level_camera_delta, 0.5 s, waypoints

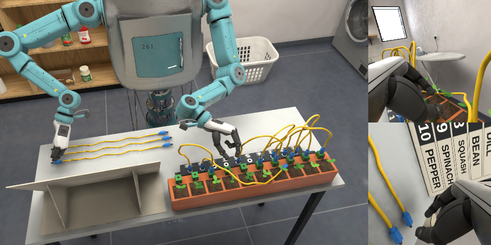R -501 937 726, -55 82 -14, 22 -2 -98, 12, tips 15 28 124, 15 66 125, 6 44 74. L 148 836 643, 30 73 -61, -90 42 7, 9, tips 15 -30 124, 15 -64 125, 6 -43 75. Base. Camera 987, -1 72 69, 100 1 0

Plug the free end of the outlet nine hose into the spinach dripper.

R500500500500500500501t500500500i500500500m500500501 L503493474537543470501t499500500i500500500m500500500 B500500500
